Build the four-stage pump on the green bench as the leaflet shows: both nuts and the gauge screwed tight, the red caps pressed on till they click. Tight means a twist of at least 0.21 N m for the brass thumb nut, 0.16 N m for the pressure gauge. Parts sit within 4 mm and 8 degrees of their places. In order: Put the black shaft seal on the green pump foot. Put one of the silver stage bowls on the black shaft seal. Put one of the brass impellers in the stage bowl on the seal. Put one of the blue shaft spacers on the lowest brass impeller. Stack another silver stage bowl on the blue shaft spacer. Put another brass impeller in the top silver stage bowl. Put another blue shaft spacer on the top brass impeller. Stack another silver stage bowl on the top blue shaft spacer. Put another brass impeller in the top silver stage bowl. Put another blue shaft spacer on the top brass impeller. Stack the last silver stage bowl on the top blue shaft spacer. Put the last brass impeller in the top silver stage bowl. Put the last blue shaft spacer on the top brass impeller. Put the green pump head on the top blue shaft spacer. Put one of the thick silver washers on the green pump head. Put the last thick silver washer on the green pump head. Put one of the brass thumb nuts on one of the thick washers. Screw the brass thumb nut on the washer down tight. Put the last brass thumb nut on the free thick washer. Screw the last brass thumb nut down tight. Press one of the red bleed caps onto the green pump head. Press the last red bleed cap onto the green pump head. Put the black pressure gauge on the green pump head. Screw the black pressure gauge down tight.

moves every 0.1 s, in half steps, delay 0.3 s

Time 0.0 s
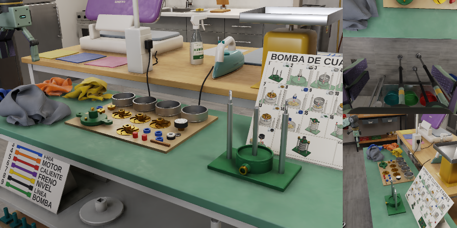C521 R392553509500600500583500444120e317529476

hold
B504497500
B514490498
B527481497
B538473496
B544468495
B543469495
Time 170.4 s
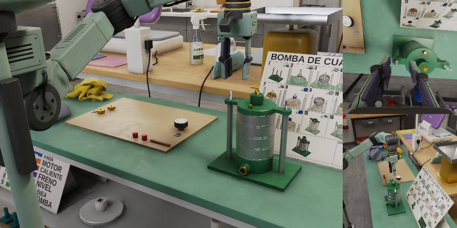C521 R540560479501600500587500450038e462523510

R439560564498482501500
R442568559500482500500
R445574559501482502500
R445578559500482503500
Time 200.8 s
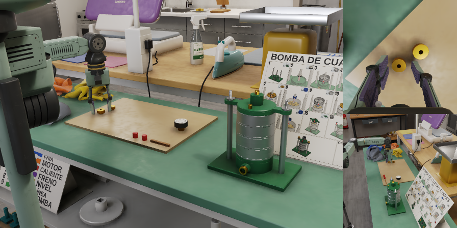C521 R431615574500600500598500522048e365558513

hold
hold
hold
hold
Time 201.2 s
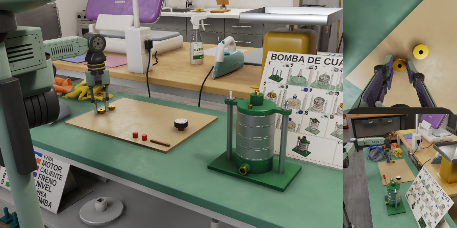C521 R431615574500600500598500522028e365558513

hold
R499476498
R499454498
R499442498
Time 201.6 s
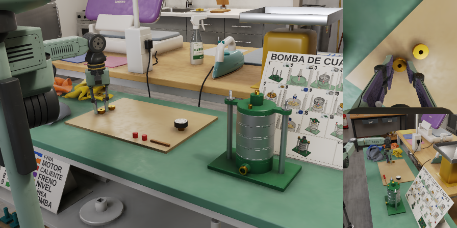C521 R431615574500600500598500522027e365558513

R499450498
R500470500
hold
hold
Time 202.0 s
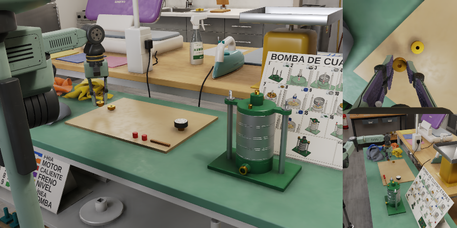C521 R431606574500600500598500522027e365554513

hold
R509476495500498500500
R521454484500494500500
R544450462500486500500
R563460439500478500500
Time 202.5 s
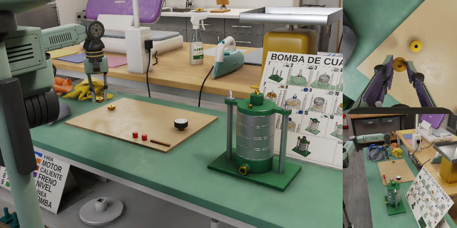C521 R431604574500600500598500522027e366552513

R574468430500474500500
R575474428499474498500
R577474430499474498500
R577474430500474500500
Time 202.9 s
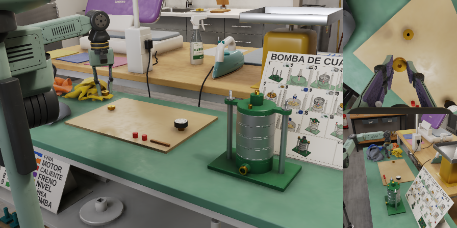C521 R440595566500600500595500531027e368546513

R580472430500474500500
R577472430499476498500
R577472430499474498500
R577472430499474498500
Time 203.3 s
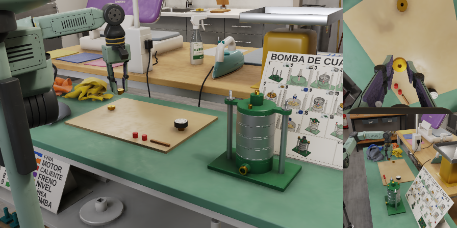C521 R456589551500600501587500549027e374540516

R578470428499474498500
R578468428499474498500e568486520
R575468428499474498500e570490519
R574472427500474500500e574492517
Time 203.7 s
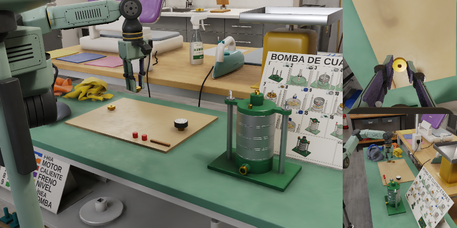C521 R473583537500600501576500565027e385532518

R573472428500474500500e578496516
R574472430499474498500
R572472434499474498500e582484502
R571470432500474500500e586490501
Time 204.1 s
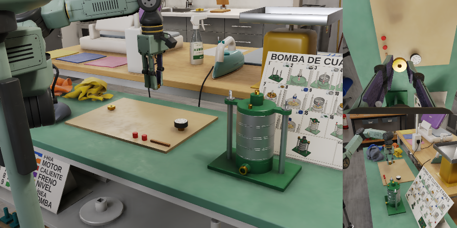C521 R489577521500600501562500578027e400529522

R574468432500476500500e588488494
R578468431499474498500e596494491
R578470428499474498500e596490482
R578470428502474499500e594484473
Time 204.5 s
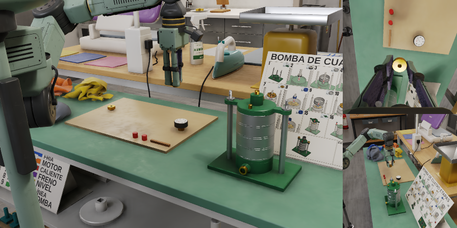C521 R503571508500600500548500588027e418526523

R578470431502476499500e597494471
R578472431500474497500e594496465
R577476430499474498500
R575478428500474500500
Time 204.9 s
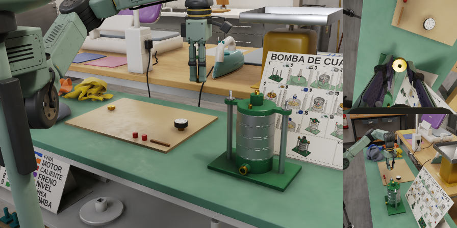C521 R522564491499600500528500596027e439523519

R578484426502474499500e591504449
R577492424500474497500e590512448
R577498421500474497500e583504437
R576498423500474497500
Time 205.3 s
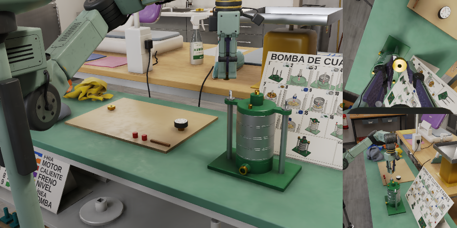C521 R539558476499600500509500600027e459521510

R573500425500476497500
R564504436502478499500
R539520466502488499500
R516534488
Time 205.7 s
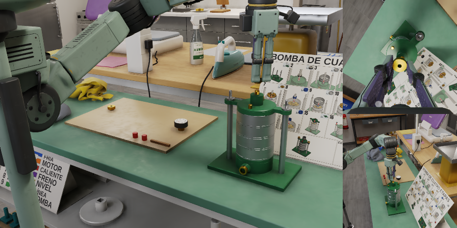C521 R555557460499600500489500599027e477522497

R504528502499500498500
hold
hold
hold
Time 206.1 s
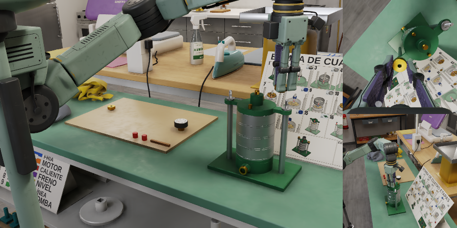C521 R564560451499600501479499598027e486524487

R508500503
R517502507
R519504507
R518504505
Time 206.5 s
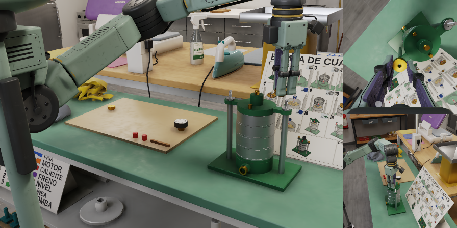C521 R564562451500600500479500598027e486524488

R510510502
R504516499
R503520500
R501518502
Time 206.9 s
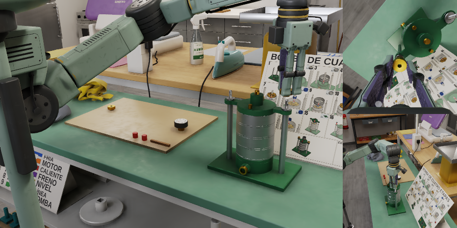C521 R568563452500600500479500598027e488526486

hold
R503506500
hold
hold
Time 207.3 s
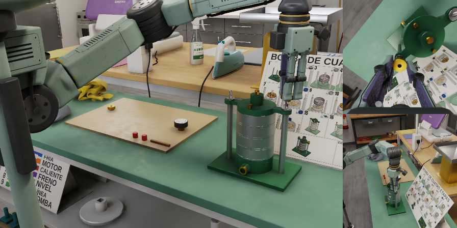C521 R569566452500600500479499598027e488527487

R503506500
R503510500
R502512499
R500510500
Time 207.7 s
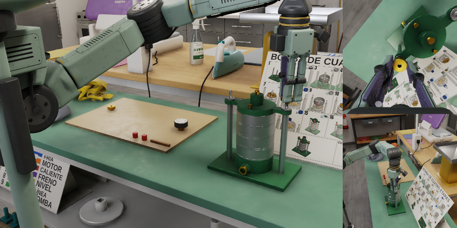C521 R569567452499600500479500598027e488527487

hold
hold
R503504500499544498500
R504504499499588498500
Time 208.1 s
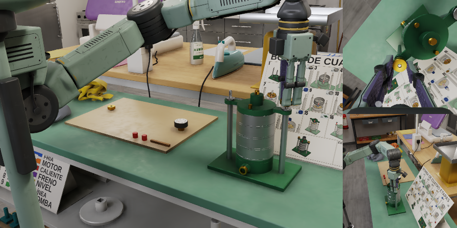C521 R568569452500600500479500598027e488528488

R503504500500608500500
R503502500500610500500
R500502500500610500500
R500502500500610500500
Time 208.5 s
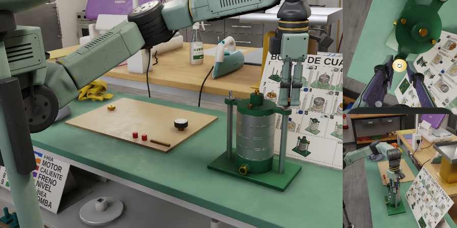C521 R568569452500600500520500598027e489529488

R498504501500608500500
R498504501500610500500
R500502503500612500500
R500502503500610500500
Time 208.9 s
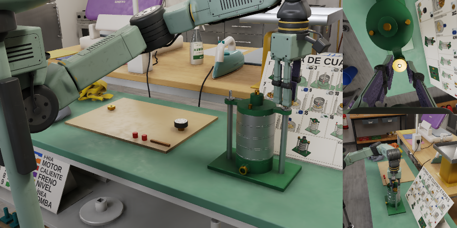C521 R568569452500600500584500554027e490532489

R500502503500610500500
R500504503501610502500
R500504503501608502500
R500504503500610500500
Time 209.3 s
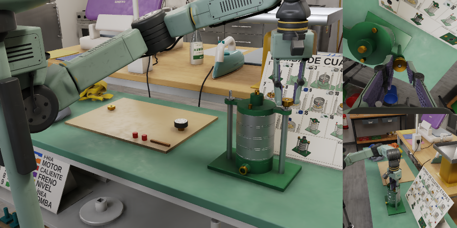C521 R568569452501600500597499476027e490535489

R501504504500608500500
R501504504501610502500e496490498
R503504503500610500500
R503504503500602500500
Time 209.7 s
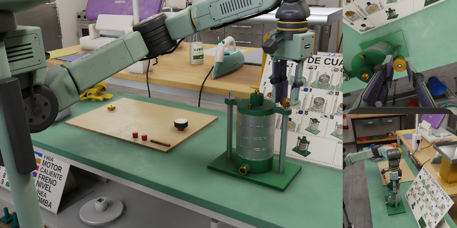C521 R568569452500600500551500414027e491537490

R503504503502566499500
R503504503502524499500
hold
hold
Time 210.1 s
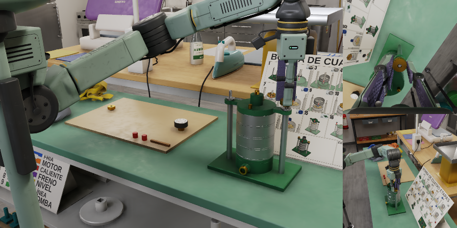C521 R568569452500600500478500402027e491536489

R504504502500498500514
R504504502500498500512
hold
hold
